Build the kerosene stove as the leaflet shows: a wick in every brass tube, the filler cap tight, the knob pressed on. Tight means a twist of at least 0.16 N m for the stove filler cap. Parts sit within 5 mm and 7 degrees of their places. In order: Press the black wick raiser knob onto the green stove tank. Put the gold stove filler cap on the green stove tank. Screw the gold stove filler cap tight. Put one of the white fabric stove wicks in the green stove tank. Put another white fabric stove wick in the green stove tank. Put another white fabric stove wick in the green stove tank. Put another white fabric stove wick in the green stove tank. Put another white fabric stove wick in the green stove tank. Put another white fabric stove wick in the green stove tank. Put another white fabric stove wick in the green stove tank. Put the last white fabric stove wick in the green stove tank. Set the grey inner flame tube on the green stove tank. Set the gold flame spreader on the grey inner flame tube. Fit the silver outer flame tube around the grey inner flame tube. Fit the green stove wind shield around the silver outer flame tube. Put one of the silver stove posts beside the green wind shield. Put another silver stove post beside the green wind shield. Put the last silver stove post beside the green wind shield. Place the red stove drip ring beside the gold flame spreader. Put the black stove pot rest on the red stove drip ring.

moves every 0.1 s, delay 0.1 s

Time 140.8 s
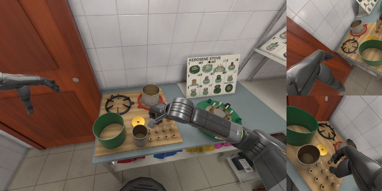C545 R513625330501600500450500587015t515532624i524562625m506562626r490540566l479539559e599598287 L403581326500600500466500406096t515512623i521394624m504394625r487393622l472396602e368583252 E505545

R488536497
R495531498
R499520499
R501510500
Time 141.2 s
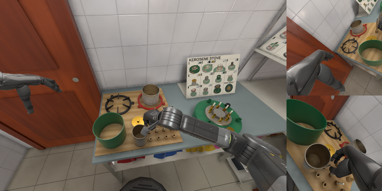C545 R508636329501600499448501586015t515532624i524562625m506562626r490540566l479539559e595603286 L403581326500600500466500406096t515512623i521394624m504394625r487393622l472396602e368583252 E505545

hold
R501500500
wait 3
R502499500
R502498500
